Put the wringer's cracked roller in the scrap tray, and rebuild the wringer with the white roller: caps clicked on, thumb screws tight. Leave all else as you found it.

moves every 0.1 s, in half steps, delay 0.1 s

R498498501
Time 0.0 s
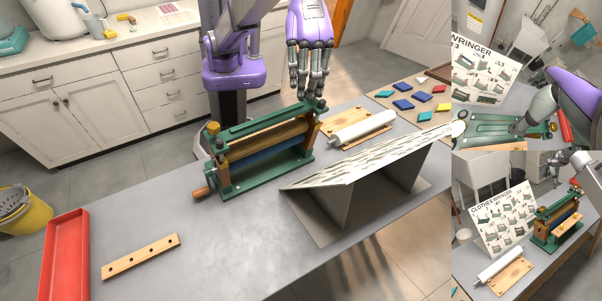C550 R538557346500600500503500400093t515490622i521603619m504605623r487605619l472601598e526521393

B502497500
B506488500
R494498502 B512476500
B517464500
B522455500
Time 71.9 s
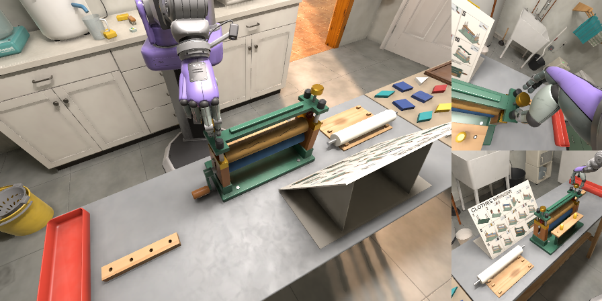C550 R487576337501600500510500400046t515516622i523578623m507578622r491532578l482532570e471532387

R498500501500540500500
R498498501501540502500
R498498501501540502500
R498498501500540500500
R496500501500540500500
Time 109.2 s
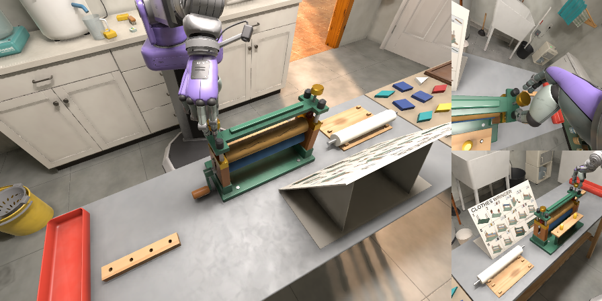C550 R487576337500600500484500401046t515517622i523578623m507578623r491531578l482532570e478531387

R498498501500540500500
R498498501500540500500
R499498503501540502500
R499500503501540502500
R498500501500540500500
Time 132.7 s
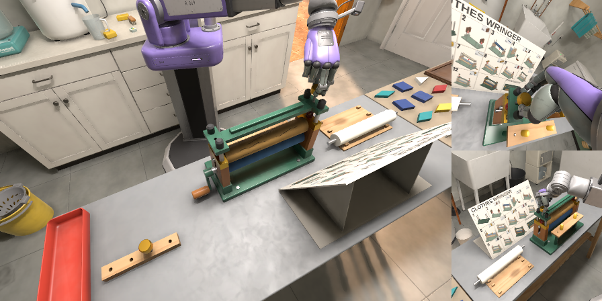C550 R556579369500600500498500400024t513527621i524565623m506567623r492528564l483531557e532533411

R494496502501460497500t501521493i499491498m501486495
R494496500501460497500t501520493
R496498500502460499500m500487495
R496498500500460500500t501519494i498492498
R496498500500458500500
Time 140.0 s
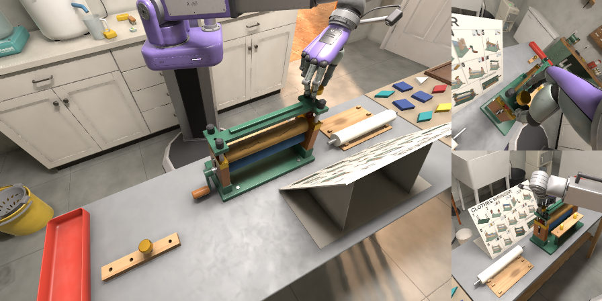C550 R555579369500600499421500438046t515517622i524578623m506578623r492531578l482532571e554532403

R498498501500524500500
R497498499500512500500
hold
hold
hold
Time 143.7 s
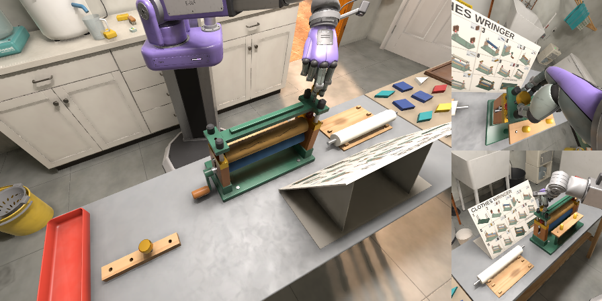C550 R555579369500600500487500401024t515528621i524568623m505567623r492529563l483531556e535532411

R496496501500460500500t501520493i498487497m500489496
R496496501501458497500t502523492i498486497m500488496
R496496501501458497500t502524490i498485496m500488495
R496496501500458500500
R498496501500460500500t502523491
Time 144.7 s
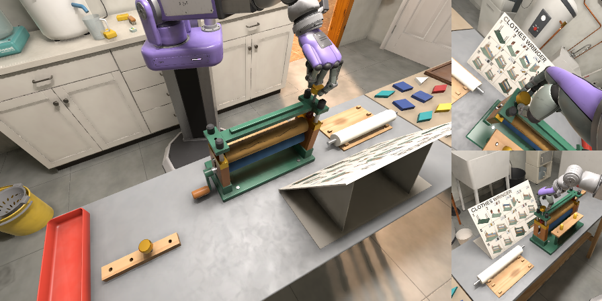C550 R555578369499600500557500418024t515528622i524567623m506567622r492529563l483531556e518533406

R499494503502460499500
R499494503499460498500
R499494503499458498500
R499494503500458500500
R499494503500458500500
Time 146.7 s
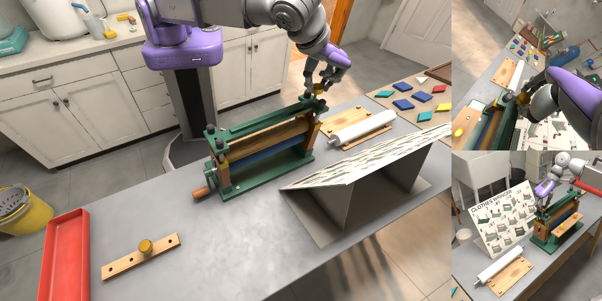C550 R555578368500600500596500528024t514528622i524567623m506567623r492529563l483531556e514532377

Rt502510497i499494499m500495499r499500500
Rt501500500i500499500m500500501r500499500
Rt500499500i500501500r501500500
Rm500501500r500500499
Rt500500499i500501500
Rt500499500i500501500m500501499r499500500
Rt500495500i500505500m500505499r500500501l500500501
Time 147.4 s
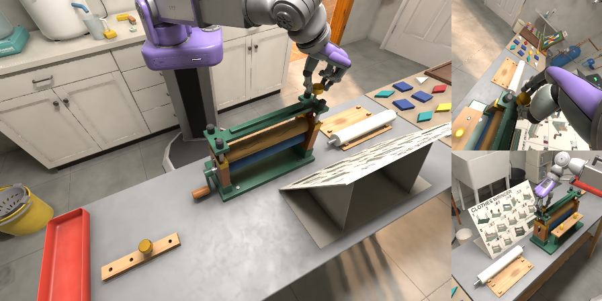C550 R555578369500600500596500528029t514525621i524569623m506569624r493529564l483531556e514532377

Rt501492500i500508500m500509499r499501505l500499505
Rt501493500i499508500r499501506l500500509
Rm500504500l500500506
Rr500501508l500501508
Rr500501507l500501506
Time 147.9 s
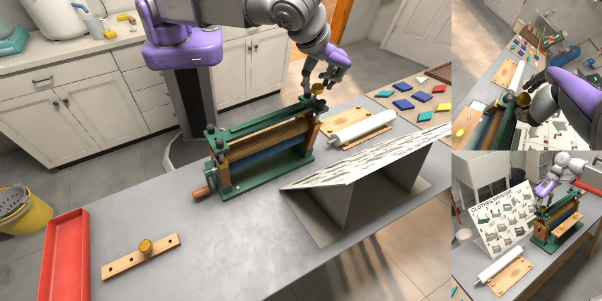C550 R555578369500600500596500528045t515518622i524578623m506578622r492530571l482531563e514532377

Rr500501504l500501506
Rr499501502l500501502
Rl500501502
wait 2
R498498501497508499500
R499500503497516499500
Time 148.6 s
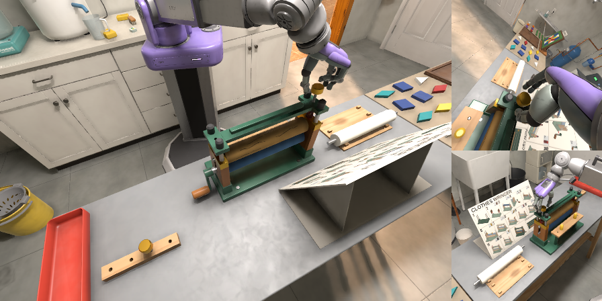C550 R555578369500600500596500528046t515517622i523578623m506578623r491531578l482532570e514532377

R499500503500526500500
R498502501500536500500
R498500501500552500500
R496500501498564501500
R496498501497570499500
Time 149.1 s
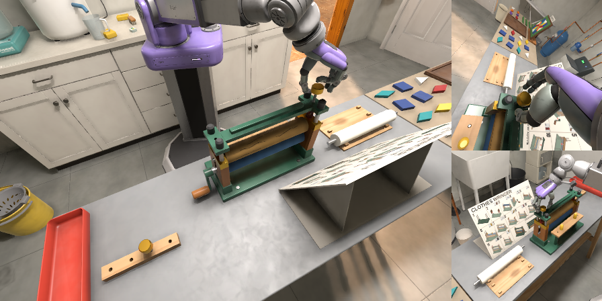C550 R555579368500600500600500501046t515517622i523578623m506578623r491531578l482532570e512532384

R499496503497570499500
R499496503499572498500
R499496503500572500500
R496496501498572501500
R498496501498570501500
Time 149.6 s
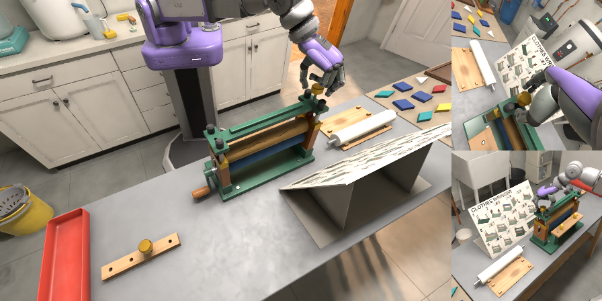C550 R555579369500600501581501442046t515517622i523578623m506578623r491531578l482532570e513533399

R498496501498570501500
R498498501498572501500
R498498501498574501500
R498498501498572501500
R498498501499572503500
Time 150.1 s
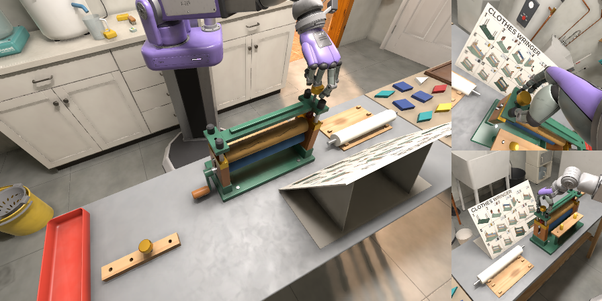C550 R555579369500600500532500405046t515517622i523578623m506578623r491531578l482532570e523533409

R498498501501572502500
R498498501501572502500
R500498500501570502500
R499498498501572502500
R499498498501572502500
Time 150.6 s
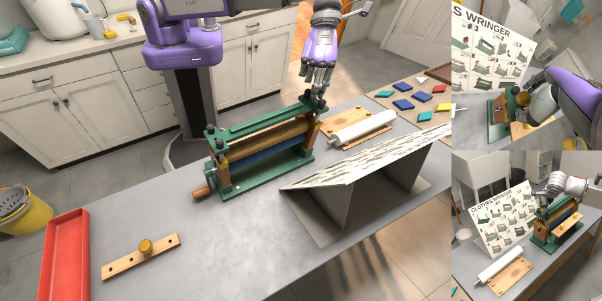C550 R555579369500600500469501405046t515517622i523578623m506578623r491531578l482532570e539532410

R498498501501572502500
R496498501501568502500
R496496501501558502500
R497496499501546502500
R498498501501534502500
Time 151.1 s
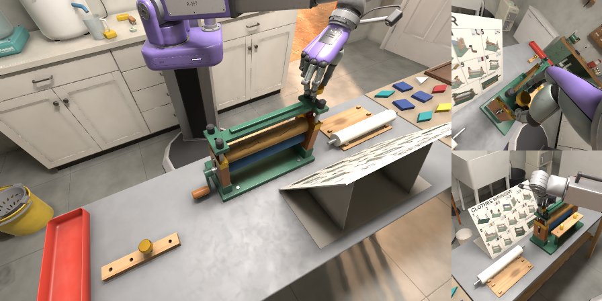C550 R555578369500600500421500439046t515517622i523578623m506578623r491531578l482532570e553532403

R498500501501524502500
hold
R498498501502504499500
hold
R498496501500500500500
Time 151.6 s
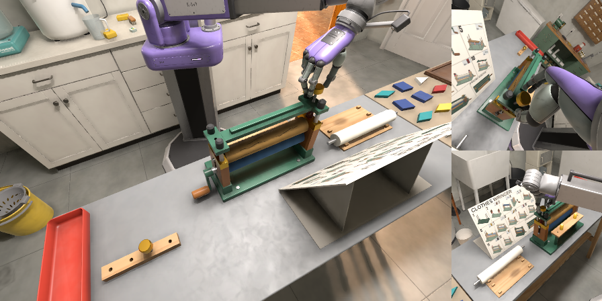C550 R555579369500600500411500454046t515517622i523578623m506578623r491531578l482532570e557532399

Rt500501500i500498500m500499500
Rt500504500i500495500m500495500
Rt500508500i500492500m500492500
Rt500510500i500490500m500490500
Rt500509500i500494500m500495500
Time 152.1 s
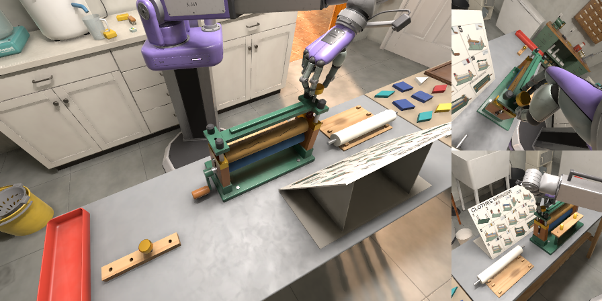C550 R555578369500600500411500454034t515522622i523572623m506572623r491531578l482532570e557532399

Rt500503500i500495500m500495500
Rt501507498i500493499m500496499r500500499l501500500
Rt503526490i498483496m499487495r501499496l501499497
Rt505541478i497476492m499480490l501499496
Rt505537481i497478493m499482492r500499496l502499496
Rt505535483i497478493r500499496l502500496
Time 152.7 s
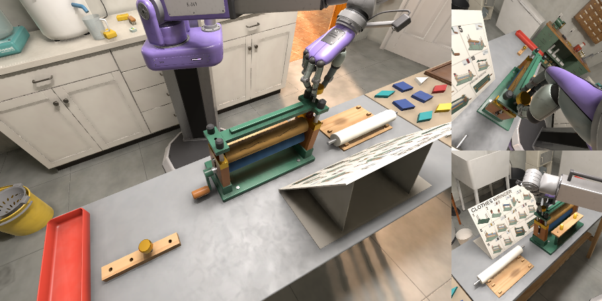C550 R555578369500600500411500454023t515527621i524566623m506566622r492531576l482531568e557532399

Rt504532485i496479494m500484493r500499496l502500496
Rt504528488i496482495m500486495r500499496l501499496
Rt503522492i497485497m500489497r500499496l500499496
R498498501500492500500t502518494i498487497m500491497r500499496l500499497
R498500501500482500500t502514496i498489498m500493498r500499496l500500497
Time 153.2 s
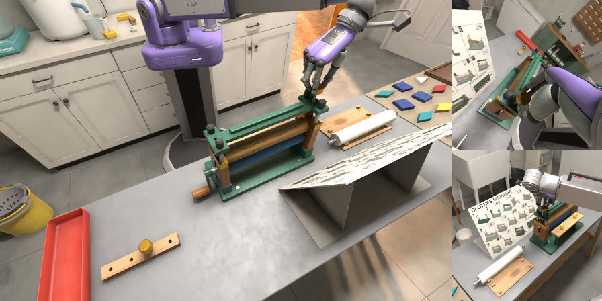C550 R555578369500600500411500454024t515527622i524567623m506566623r492529571l484530561e557532399

R498500501500472500500t501511497i498491498m501495498r500499496
R498500501500464500500t501509498i499492499m500496499r500500496
R498500501499460498500t500511497l500501499
R498500501499458498500t501515496i499489498m500494498r500500497
R498500501500458500500t501516495r500500497
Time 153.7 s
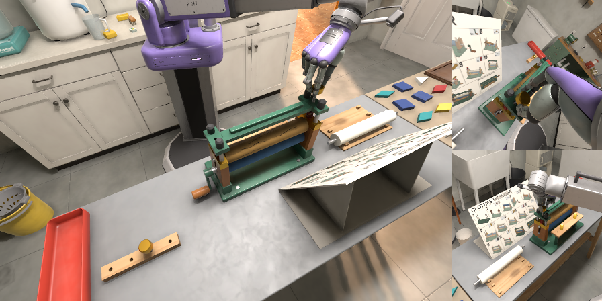C550 R555578369499600500425500433025t516526622i524567623m506566623r492528566l483531557e553532404

R498500501500460500500
R498500501500460500500r500501498
R498498501499458498500
R498498501499458498500
R498498501500458500500
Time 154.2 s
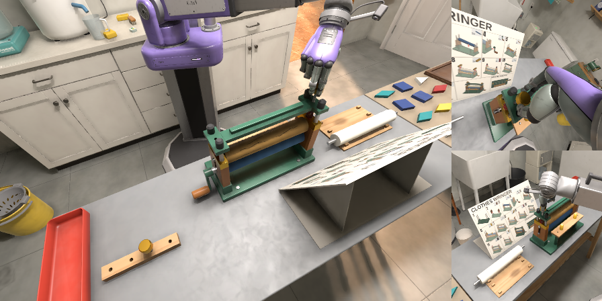C550 R555578369499600500458500409025t515526622i525567623m506566623r492529564l483531556e542532410

R498498501500460500500
R499498503501460497500
R499498503501460497500
R499498503500458500500
R499498503500458500500
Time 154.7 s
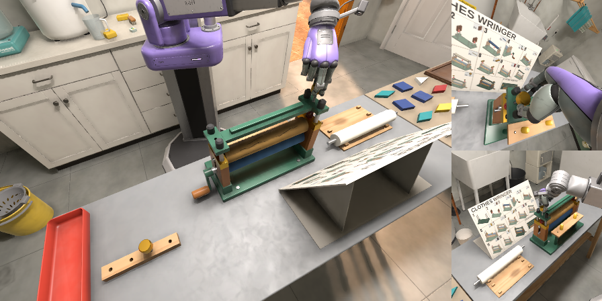C550 R555578369499600500493500400024t515527622i525567623m506566623r492529564l483531556e532532411

R499498503499458498500
R499498503499460498500
R499498503500460500500
R499498503502458499500
R499498503501458497500i497489497m500493497
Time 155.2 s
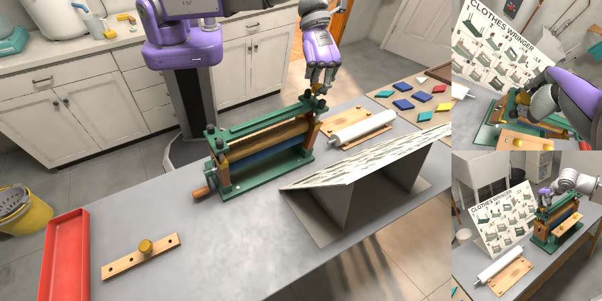C550 R555578369499600499526500404024t515527622i525567623m506566623r492529564l483531556e525532410

R497498503501460497500
R497498503500460500500
R497498503500458500500t503519494i498486497m500490497
R497498503500458500500t504524491i498483496m500488496
R497498503502460499500t504525490i498482495m500487495
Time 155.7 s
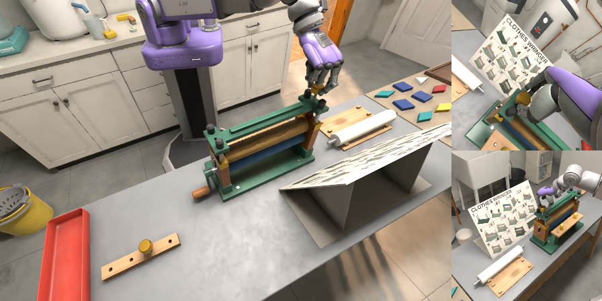C550 R555578369499600499560500420024t515527622i523567623m506566623r492529564l483531556e517532406

R496498501502460499500t503524491
R496498501502458499500t503522492i498483496m500488496
R497496503502458499500
R499496503502458499500t502520493i498485497m500490497
R497496503500458500500t502518494i498486497m500491497
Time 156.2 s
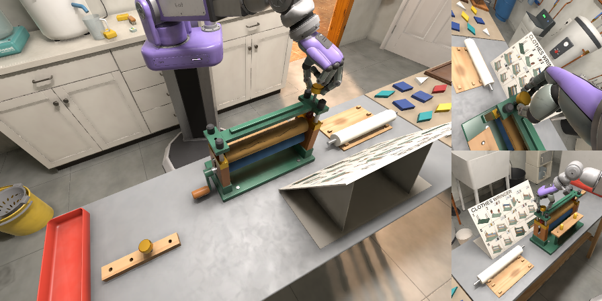C550 R555578368500600499584500446024t516527622i524567623m506566623r492529564l483531556e512532399

R497496503500460500500t502516495i498487497m500492497
R497498503502460499500t502514496i498489498m500493498
R499498503502458499500t501512497i498490498m500494498
R497498503500458500500t501511497m501495498
R497498503501460502500t501511497i499491498
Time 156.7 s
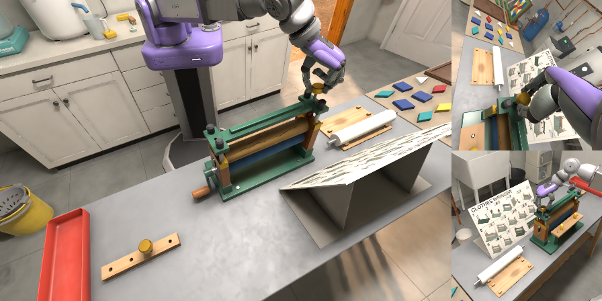C550 R555578368500600499598500481025t515526622i524567623m506566623r492529564l483531556e511532390

R497498503503460501500t501510497
R496496501502458499500t502512497
R496496501500460500500t503515496i498489498m500493498
R496498501500468500500t503518494i498488497m499491497
R497496503503476501500i498487497
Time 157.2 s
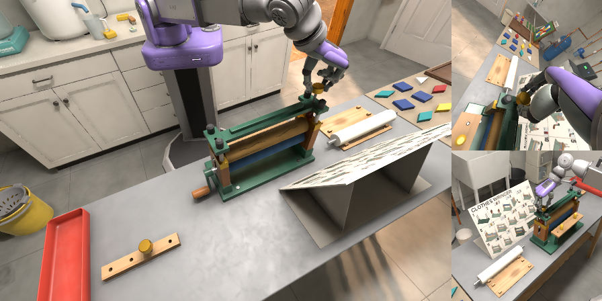C550 R555578368500600499599500517025t515527622i524567623m507567623r492529564l483531556e513532380

Rt502517495m500492497
R496496501500496500500t502516495i498488497
hold
hold
Rt502512496i498491498m500494498
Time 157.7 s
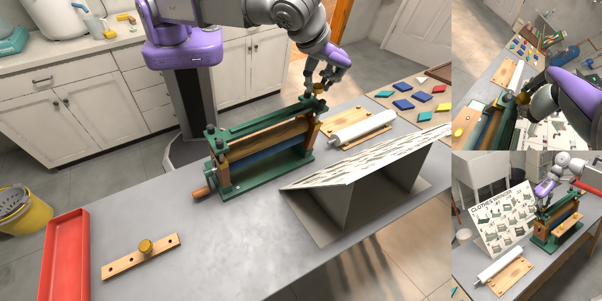C550 R555578368500600499596500528026t515526622i524568623m506567623r492529564l483531556e514532377

Rt501504499i499497499m500498499r500500499
Rt500499500i501500500m500501500r500500499
Ri501500500r499500500
R499498503t500499500i500501500r499500500
Rt500499500m500501500r500500499
Rt500497500i499503500m500503500r500500499
Rt500494500i500507500m500507500r500500503l500499504
Rt500492500i500509500m500509500r500501506l500500505
Rl500499508
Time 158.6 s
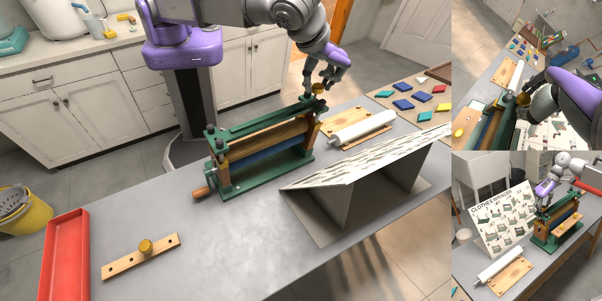C550 R555578368500600499596500528038t515521622i524574623m506574623r492529566l483531558e514532377

Rt500497500i500503500l500501508
Rr499501503
Rr499501503
Rm500499500r499501503l500501502
Rr500501503l500501502
Rl501501502
Rr500500502l501501502
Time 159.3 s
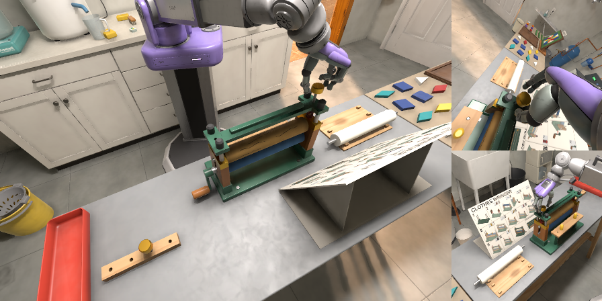C550 R555578368500600499596500528047t515516622i524579623m506578623r492531575l481532568e514532377

Ri500499500
R498498501500508500500r500500502l500500502
R498498501502516499500
R496500501502526499500
R496500501500536500500
R497500503498552501500
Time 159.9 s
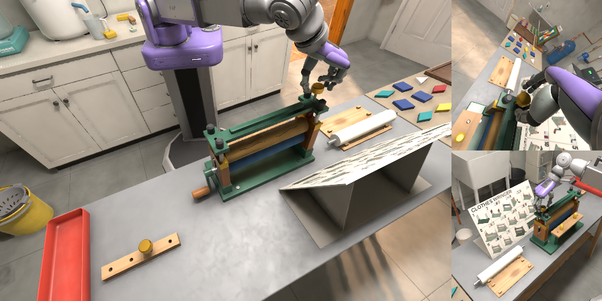C550 R555578368500600500599500514046t515516622i524578623m506578623r492532578l482532570e512532381

R497498503498564501500
R496496501500568500500
R498496501499570498500
R498496501497572499500
R499498503498572501500
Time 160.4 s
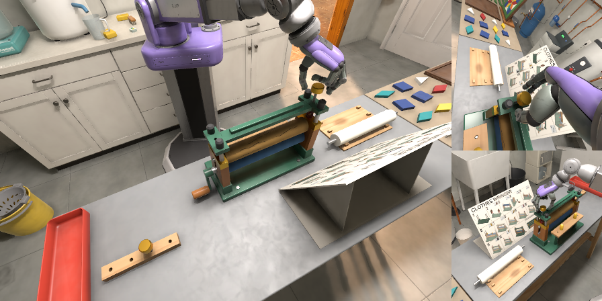C550 R555578369500600501593500464046t515516622i524578623m506578623r492532578l482532570e511532393

R499498503498572501500
R498498501498570501500
R497496499498570501500
R497496499498570501500
R498496501498572501500
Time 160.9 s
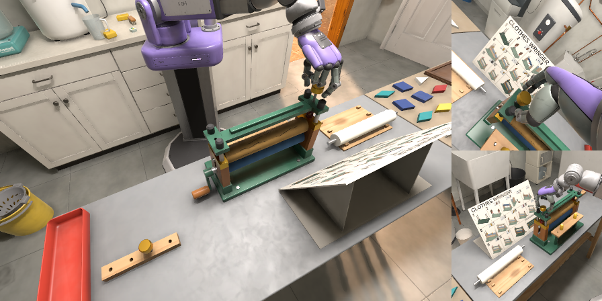C550 R555578369500600501554500416046t515516622i524578623m506578623r492532578l482532570e518532406

R499498503498572501500
R501498502499572503500
R498498501501570502500
R498496501501572502500
R498498501501572502500
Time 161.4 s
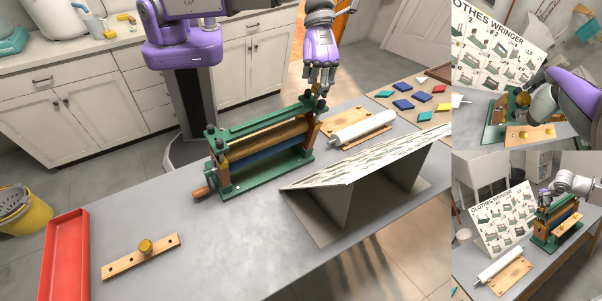C550 R555578369500600500494500400046t515516622i524578623m506578623r492532578l482532570e532532411

R500498500501570502500
R498498501501570502500
R498498501501572502500
R497500499501570502500
R497498499501558502500
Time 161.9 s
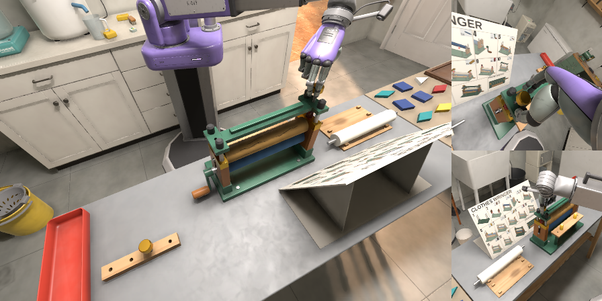C550 R555578369501600500432500427046t515516622i524578623m506578623r492532578l482532570e551532405

R497498499501546502500
R497496499501534502500
R498498501501524502500
R498498501
R498498501502504499500
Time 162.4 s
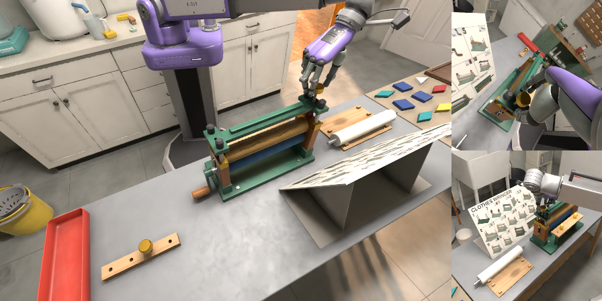C550 R555578369500600500412499453046t515516622i524578623m506578623r492532578l482532570e557531399

hold
R498498501500500500500
Rt500501500i500495500m500497500
Rt500505500i500492500m500494500
Rt500508500i500492500m500491500
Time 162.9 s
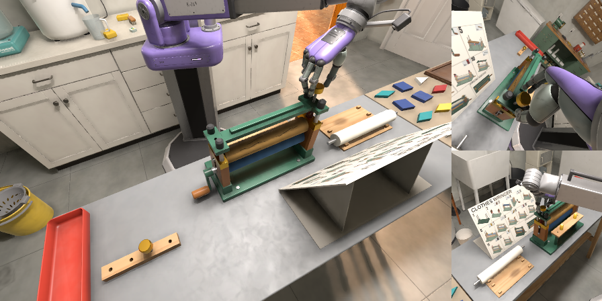C550 R555578369500600500411500454045t515517622i524576623m506577623r492532578l482532570e557531399

Rt500510500i500492500
Rt500509500m500494500
Rt501505499i499493499m500495499r500500499
Rt502519493i498486497m499488496r500499496l501500497
Rt504532485i497479494m499482492l502499496
Rt503529487i497482495m499485493r500499496
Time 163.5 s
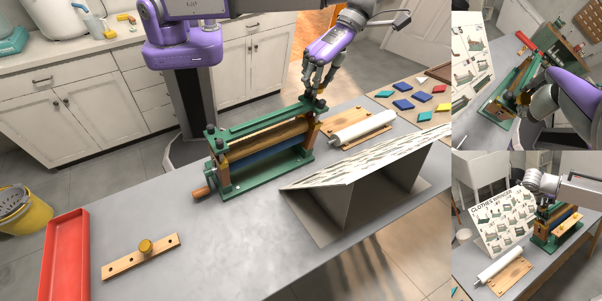C550 R555578369500600500411500454025t515526622i524566623m506566623r492531577l482532570e557531399

Rt503526489i497484495m500487494r500499496l502500496
Rt503523491i497485496m500488495r500499496l502500496
Rt503521493i498486497m500490496r500499496l501499496
Rt502519493i498488497m500491496r500499496l500499496
Rt502516495i499489497m500492497r500499496l500499496
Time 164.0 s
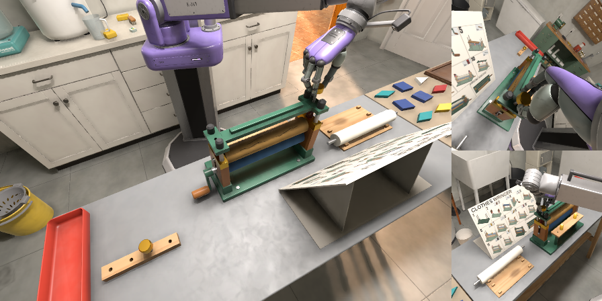C550 R555578369499600500411500454024t515527621i524566623m506566623r492530572l484531563e557532399

R498496501500492500500t501513496i499490498m500493498r500499496l501500497
R498496501500482500500r500499496
R496496501500472500500t502517494i498489497m500491496r500500496l500501499
R497496503499464498500i498488497l500501499
R497496503499460498500t501518494r500500497
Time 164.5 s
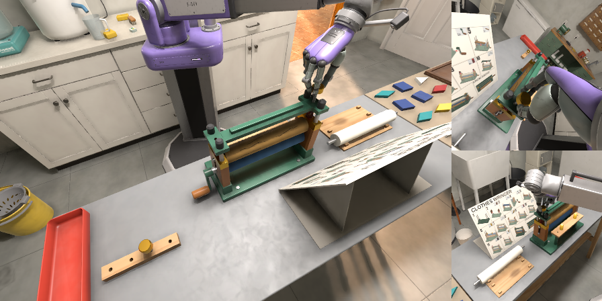C550 R555578368499600500417499444025t515526621i524566623m506566623r492528566l484530558e555532401

R498496501500460500500t501522492i497486496m499490496
R498496501500458500500t501524491i497485496m499488496
R499496503500458500500t502525490m499488495
R497494503499458498500t502526490i498484496m500487495
R497494503499458498500t502525490
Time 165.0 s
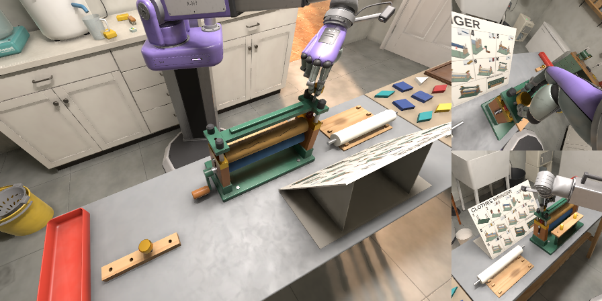C550 R555578369499600500442500418024t516527621i524566623m506566622r492528564l483531557e547532407

R496494501499460498500
R499496503500460500500t501522492i497485496m499489496
R499496503500460500500t501520493i497487497m499490496
R499496503500458500500t500518494m500491497
R497496503499458498500t500517495i498488497m500492497
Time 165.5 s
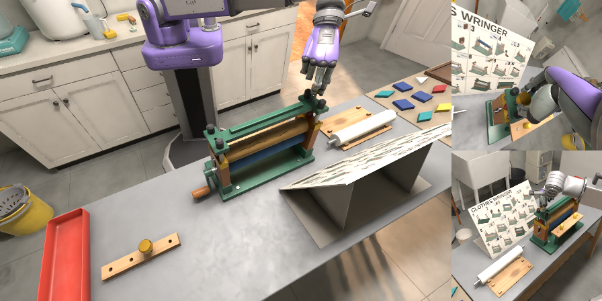C550 R555578369499600500475500403024t515527621i524566623m506566623r492528564l483531557e538532411

R496496501501458497500t500516495
R496496501502458499500t500515495i499489497m500492497
R496496501500458500500
R496496501499460498500t500517494i498488497m500491497
R496496501499460498500t501521493i497486497m500489496r499501498
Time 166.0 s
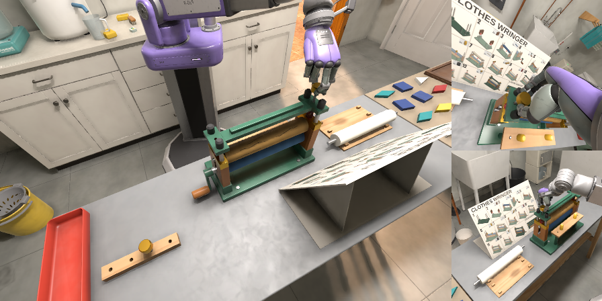C550 R555578368499600500512500401024t515527621i525566623m506566623r492528564l483531557e528532411

R498496501500458500500t501523491i497484496m500488495
R496496501502458499500t501524491
R496496501502458499500t501522491i498485496
R496494501499458498500t501522492m500489496
R496496501499460498500t501520493i498486497m500490496
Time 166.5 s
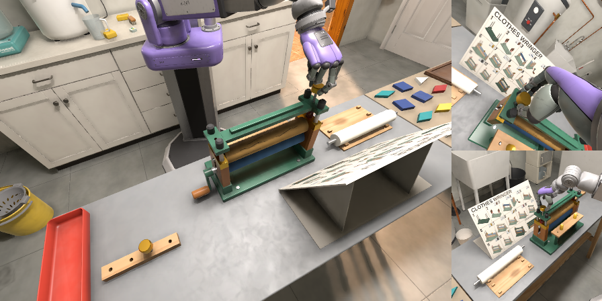C550 R555578368499600500547500412024t515527621i524566623m506566623r492529564l483531557e520532408

R497496503502460499500i498487497
R496496501502460499500t501518494
R496496501502458499500t500516495i497488497m500491497
R494496502500458500500t500515495i497489497m500492497
R495496504500458500500
